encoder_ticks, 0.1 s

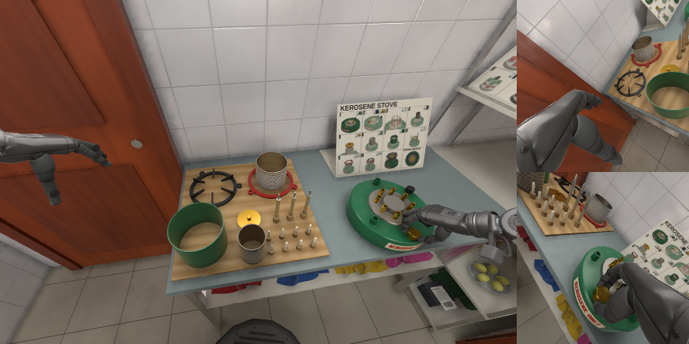R joints -3 81 -14 98 107 -42 -46, 393 -426 90, 4 4 -100, 76 64 6, 26, tips 15 28 123, 24 69 125, 6 70 125, -10 40 65, -21 39 58. L joints -2 67 39 123 83 -95 7, 331 416 314, 1 0 -100, -97 26 -1, 96, tips 15 12 123, 21 -106 124, 4 -106 125, -13 -107 122, -28 -104 102. Torso joints 388. Base. Head 5 45. Camera 70 7 633, 70 6 -71, 9 -100 0
2011,2972,1889,3165,3269,1573,1527,26,15,28,123,24,69,125,6,70,125,-10,40,65,-21,39,58,2025,2816,2492,3449,2991,963,2126,96,15,12,123,21,-106,124,4,-106,125,-13,-107,122,-28,-104,102,388,0,0,2048,2105,2561

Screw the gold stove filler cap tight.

1929,3075,1866,3253,3111,1771,1871,10,20,68,105,21,46,118,6,47,116,-10,40,62,-20,39,55,2025,2816,2492,3450,2991,963,2126,96,15,12,123,21,-106,124,4,-106,125,-13,-107,122,-28,-104,102,388,0,0,2048,2105,2561
